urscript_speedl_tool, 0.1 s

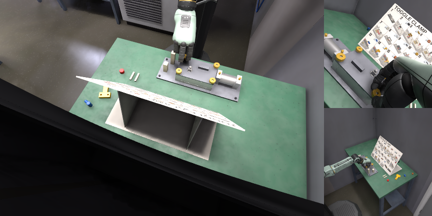R 92 509 471, 0 100 -2, -15 -2 -99, 11, tips 16 40 148, 32 70 149, 6 72 149, -14 51 68. Base. Camera 1405, -1 92 40, 100 1 0

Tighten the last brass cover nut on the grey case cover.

speedl(in_tool([0.000, 0.000, 0.000, -0.01, 0.01, 0.03]), a=5)
rq_move(254)
set_thumb([0.000, 0.000, 0.000])
set_index([0.000, 0.000, 0.000])
set_middle([0.000, 0.000, 0.000])
set_ring([0.000, 0.000, 0.000])
set_base([0.000, 0.000, 0.00])
